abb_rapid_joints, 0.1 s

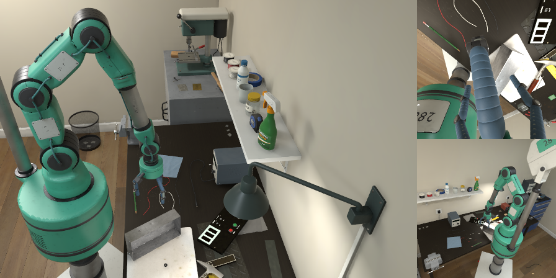R joints 36 -6 47 126 5 12 -88, 306 -195 216, 1 1 -100, 73 -69 0, 128. Torso joints 251. Camera -526 -1082 1473, 64 46 -62, 60 -80 3
MoveAbsJ [36.3,-6.2,47.4,126.5,5.4,12.2,-88.1], vmax, fine, tool0;
g_MoveTo 128.0;
Set_torso [250.7];

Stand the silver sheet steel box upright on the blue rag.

MoveAbsJ [44.6,-6.5,46.5,128.5,0.3,11.7,-89.4], vmax, fine, tool0;
